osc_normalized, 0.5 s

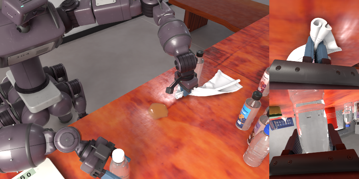R 924 -17 92, 78 45 -44, -50 87 0, 55. L 777 463 17, 3 21 -98, -98 18 0, 7. Camera 1203 -199 697, -57 48 -66, 64 76 0

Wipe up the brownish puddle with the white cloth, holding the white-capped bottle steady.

[0.000, 0.000, 0.000, 0.000, 0.000, 0.000, -0.04, 0.000, 0.000, 0.000, 0.000, 0.000, 0.000, 0.85]
